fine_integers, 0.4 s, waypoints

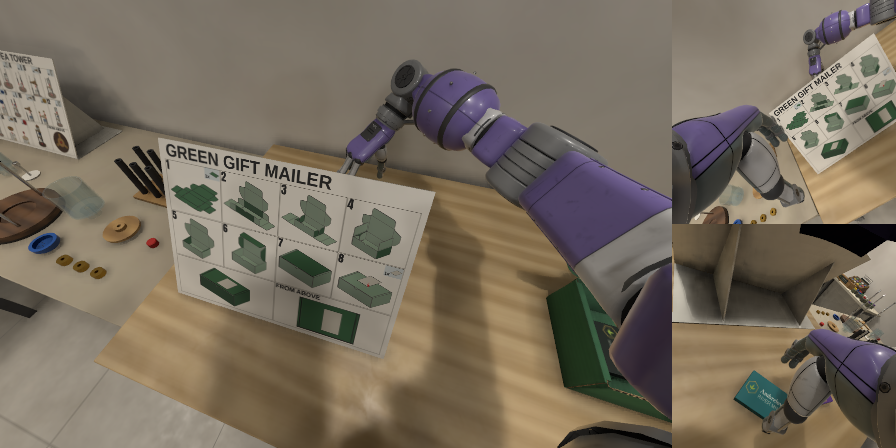R 577 -247 853, 0 0 -100, -14 99 0, 80, tips 15 -1 125, 24 94 126, 7 95 126, -10 40 66. L 375 242 1133, 0 0 -100, -77 64 0, 69, tips 15 -5 125, 24 -89 125, 6 -89 125, -10 -40 66. Base. Head -20 52. Camera 169 -26 1264, 58 -21 -79, -34 -94 0
57660,-24713,85333,-2152,31342,17,8032,1471,-92,12460,2371,9406,12552,667,9472,12570,-1026,4042,6589,37522,24164,113264,13316,-28428,-17,6926,1519,-490,12452,2371,-8902,12536,614,-8930,12534,-978,-4014,6587,0,0,0,-3495,9073

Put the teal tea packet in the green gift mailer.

57928,-24475,79367,-744,31440,-5,8038,1473,-94,12462,2367,9371,12550,663,9485,12571,-1028,4053,6539,37526,24160,113258,13318,-28424,-19,6901,1509,-502,12453,2373,-8899,12538,608,-8949,12534,-975,-3988,6522,3,5,0,-3493,9073
